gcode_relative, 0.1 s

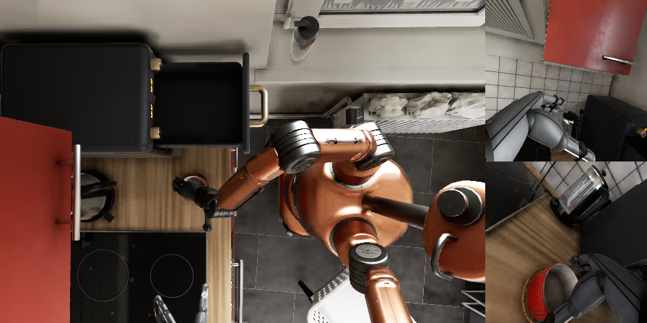R 563 -37 53, 2 -2 -100, 94 -35 3, 81, tips 13 -19 99, 18 98 99, 3 99 101, -11 99 97. L 512 155 466, 27 -86 -43, -96 -18 -23, 81, tips 13 10 103, 18 -89 104, 3 -89 105, -11 -90 102. Camera 367 -107 1191, 2 -3 -100, -100 0 -2

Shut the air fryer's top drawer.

T1 G91 G1 X-2.6 Y-1.8 Z20.0 A0.0 B-0.5 C0.5 S80.6
